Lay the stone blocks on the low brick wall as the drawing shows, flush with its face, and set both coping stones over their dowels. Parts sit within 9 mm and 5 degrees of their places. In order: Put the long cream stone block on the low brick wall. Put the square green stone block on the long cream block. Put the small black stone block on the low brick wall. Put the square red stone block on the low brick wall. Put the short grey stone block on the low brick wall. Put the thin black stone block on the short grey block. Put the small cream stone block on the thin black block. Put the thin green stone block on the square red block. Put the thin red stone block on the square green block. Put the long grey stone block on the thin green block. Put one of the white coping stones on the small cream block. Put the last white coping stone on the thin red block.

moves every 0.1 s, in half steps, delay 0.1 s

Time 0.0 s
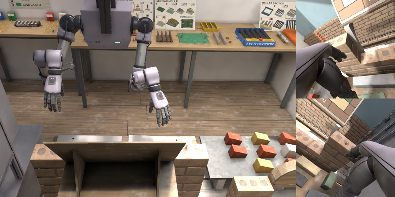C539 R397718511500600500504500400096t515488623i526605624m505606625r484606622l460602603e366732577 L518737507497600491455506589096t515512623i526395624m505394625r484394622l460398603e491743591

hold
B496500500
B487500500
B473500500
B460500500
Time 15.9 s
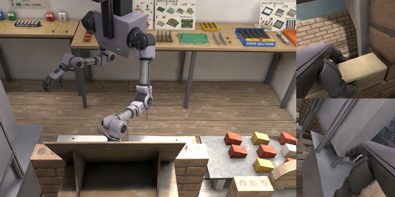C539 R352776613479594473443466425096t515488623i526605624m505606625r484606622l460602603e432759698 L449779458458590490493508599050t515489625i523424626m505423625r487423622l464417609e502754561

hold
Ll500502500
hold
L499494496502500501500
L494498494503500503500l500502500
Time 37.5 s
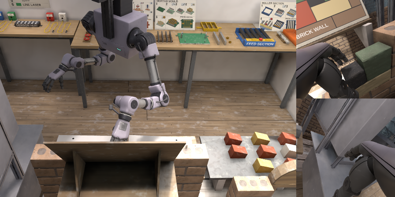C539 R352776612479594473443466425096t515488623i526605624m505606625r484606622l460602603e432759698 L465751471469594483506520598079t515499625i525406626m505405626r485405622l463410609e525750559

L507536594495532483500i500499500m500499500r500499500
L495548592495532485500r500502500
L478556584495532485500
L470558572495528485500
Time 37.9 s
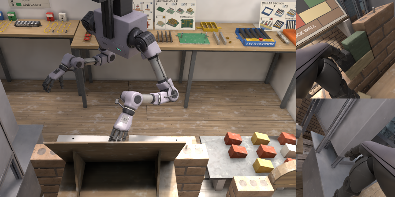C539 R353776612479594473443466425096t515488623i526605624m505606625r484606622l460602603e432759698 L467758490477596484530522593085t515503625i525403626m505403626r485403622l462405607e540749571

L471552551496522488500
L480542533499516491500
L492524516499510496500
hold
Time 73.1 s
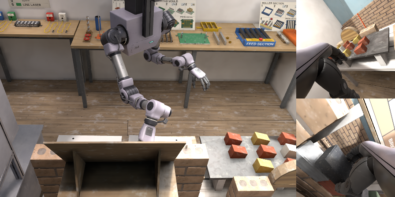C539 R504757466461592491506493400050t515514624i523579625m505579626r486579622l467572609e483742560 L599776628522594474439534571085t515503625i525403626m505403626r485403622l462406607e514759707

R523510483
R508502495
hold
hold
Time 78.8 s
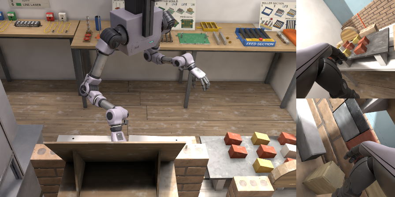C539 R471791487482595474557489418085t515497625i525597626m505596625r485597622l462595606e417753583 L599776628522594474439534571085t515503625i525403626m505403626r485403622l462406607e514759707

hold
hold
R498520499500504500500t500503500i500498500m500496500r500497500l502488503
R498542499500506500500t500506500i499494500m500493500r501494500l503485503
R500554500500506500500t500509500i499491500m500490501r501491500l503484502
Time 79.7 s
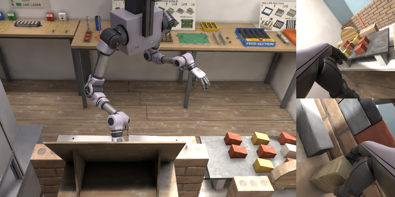C539 R471803487481595475554488416060t515508625i524585626m505583626r486585622l466575609e423757587 L599776628522594474439534571085t515503625i525403626m505403626r485403622l462406607e514759707

R500504500t500499500i499489500m500500499r500496500
Rt501506500i500499500m500499499r500499499l500502500
Rt502522497i500494498m500496498r500497499
Rt503536492i499487497m500491498
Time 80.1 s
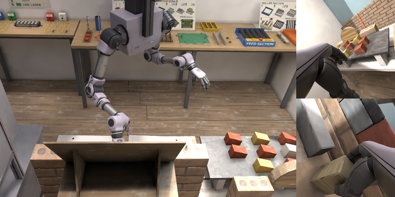C539 R472804486481595474553488416054t515510625i523578626m505579625r486579622l467571609e424757587 L599776628522594474439534571085t515503625i525403626m505403626r485403622l462406607e514759707

R499498502t503536491i499483497m500489498
R500482500t503537490i498480496m500486497r500495499
R503460499500502500500l501498500
R506426496
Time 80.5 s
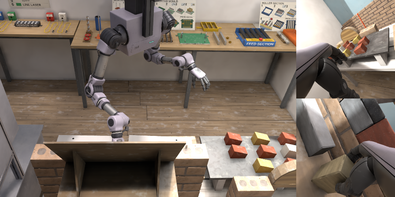C539 R471803487481595475553489416050t515514625i523579626m505580625r486580622l466574609e423757587 L599776628522594474439534571085t515503625i525403626m505403626r485403622l462406607e514759707

R510398495
R518386496500504500500
R525384496500506500500
R536386496500508500500
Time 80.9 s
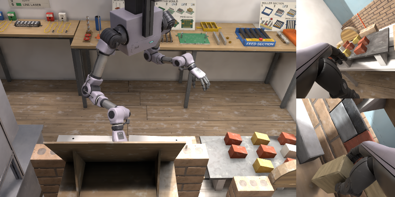C539 R473787487481595475552488415050t515513625i523578625m505579625r486580621l467572609e420754583 L599776628522594474439534571085t515503625i525403626m505403626r485403622l462406607e514759708

R541388493500508500500
R550394492500512500500
R557394491498514499500
R567404486500516500500
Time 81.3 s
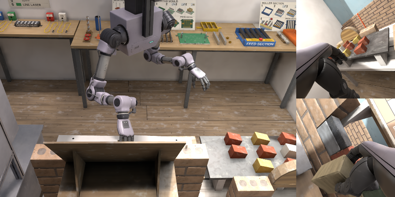C539 R480765486479595477546488412050t515513625i523578625m505579625r486580621l467572609e431755575 L599776628522594474439534571085t515503625i525403626m505403626r485403622l462406607e514759707

R569410478499520502500
R575418468499524502500
R580426456500526500500
R580444442500528500500
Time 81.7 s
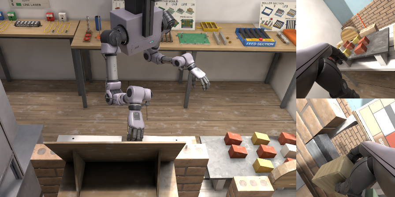C539 R494748482476595480534489407050t515513625i523578625m505579625r486580621l467572609e461753567 L599776628522594474439534571085t515503625i525403626m505403626r485403622l462406607e513759707

R579464429497528501500
R578488426497524501500
R576504430498520499500
R562514446498514499500
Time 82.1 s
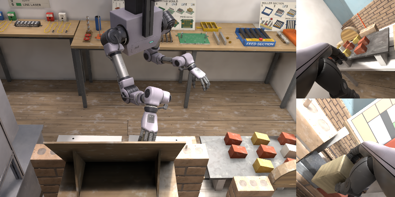C539 R509742469472595485515489402050t515513625i523578625m505579625r486580621l467572609e484740559 L599776628522594474439534571085t515503625i525403626m505403626r485403622l462406607e513759707

R548516462498510499500
R525508479
R509500493
hold
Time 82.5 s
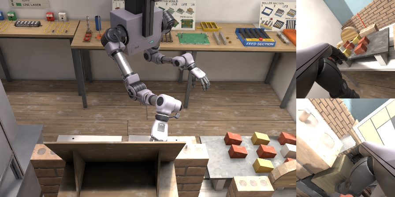C539 R519745461471595488507489401050t515513625i523578625m505579625r486580621l467572609e492732555 L599776628522594474439534571085t515503625i525403626m505403626r485403622l462406607e514759707

hold
R503494499
hold
R503492497
R502492494
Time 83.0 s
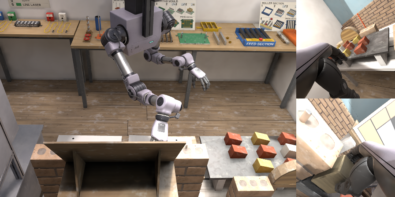C539 R519745461472595487507488401050t515513625i523578625m505579625r486580621l467572609e492732556 L599776628522594474439534571085t515503625i525403626m505403626r485403622l462406607e514759707

Rt501537490r500496500
hold
hold
R506498500501500498500
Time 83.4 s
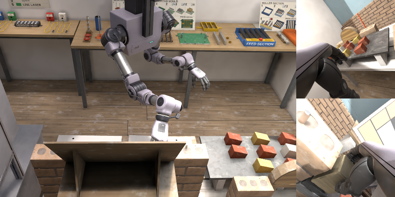C539 R519745460472595487507488401050t515513625i523578625m505579625r486580622l467572609e492732555 L599776628522594474439534571085t515503625i525403626m505403626r485403622l462406607e514759707

R511502500503498497500
R511506500503498497500
R506508500
hold
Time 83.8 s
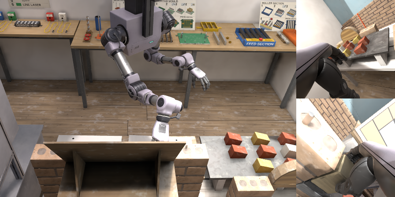C539 R520746461473596488508490401050t514513625i523578625m505579625r486580622l467572609e493732555 L599776628522594474439534571085t515503625i525403626m505403626r485403622l462406607e514759707

hold
hold
R501494496
hold
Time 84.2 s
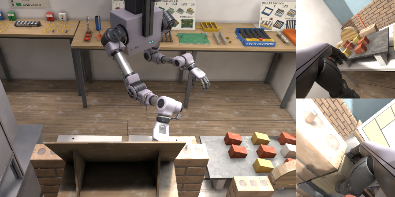C539 R521748461473596488508490401050t514513625i523578625m505579625r486580622l467572609e493732556 L599776628522594474439534571085t515503625i525403626m505403626r485403622l462406607e514759707

R501498498t502528494i499485498m500489498r500496500
Rt500510499i500495499m500496499r500499500
R501496498t500499500i500501500m500501500r500501500
R500494500l500501500
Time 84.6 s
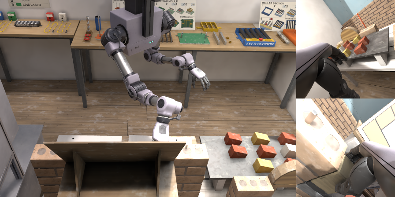C539 R521748461473596488508490401052t515512625i523579625m505579626r486580622l467572609e493732556 L599776628522594474439534571085t515503625i525403626m505403626r485403622l462406607e514759707

R498490499i500501500m500501500r500502500l500502500
R495474502t500501500i500501500m500501500
R487456508t500498500i500503500m500503500r500503500l499504500
R467446522502500501500t500494499i501507500m500507500r499506500l498508500
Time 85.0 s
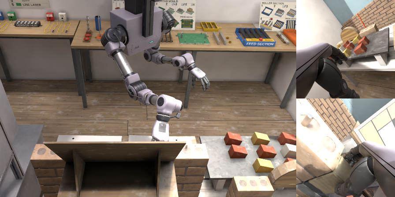C539 R520742461473596488508490401056t515511625i524582626m505582626r486582622l466575609e493731555 L599776628522594474439534571085t515503625i525403626m505403626r485403622l462406607e514759707

R444450537501502503500t500492500i501510500m500510500r499509500l497513500
R427474550502502505500t500492500i501511500m500511500r499511500l497513499
R417498559502504507500t501492500i501510500m500510500r499511500l498511498
R423532561503504510500t501493500i501507500m500508500r499509500l498508498
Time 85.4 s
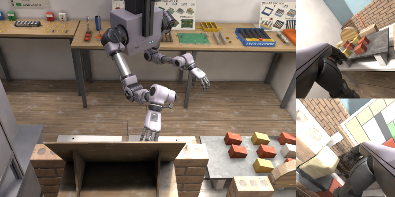C539 R508736469472595488508490401075t514502625i525593626m505592626r485593622l463589609e488735556 L599776628522594474439534571085t515503625i525403626m505403626r485403622l462406607e514759708

R429560562503504510500i500503500m500504500r500505500
R441582557504504508500t500498500m500500499r500501500
R451590553502504507500i500499500r500498500
R456594546502504507500m500499500
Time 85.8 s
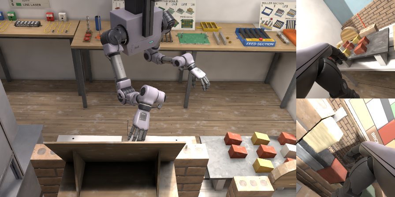C539 R495748481467594490505491401086t515497624i525597626m505597625r485599622l462593607e476748565 L599776628522594474439534571085t515503625i525403626m505403626r485403622l462406607e514759708

R458594540502504507500r500498500
R457596531
R454602526501502503500
R455600520
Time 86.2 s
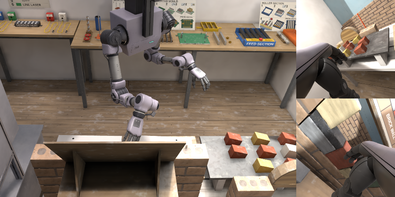C539 R486767489463592491504492400085t515497624i525597626m505597625r485597622l462593607e465758577 L599776628522594474439534571085t515503625i525403626m505403626r485403622l462406607e514759708

R459592515501500503500
R467574509
R476556506
R486530503
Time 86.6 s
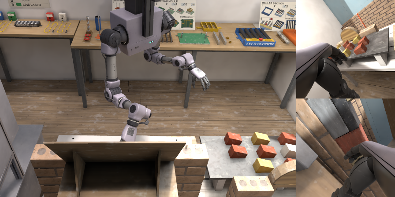C539 R478785492461592492503493400085t515497624i525597626m505597626r485597622l462593607e454762585 L599776628522594474439534571085t515503625i525403626m505403626r485403622l462406607e514759708

R495510502
hold
hold
hold
R500500500
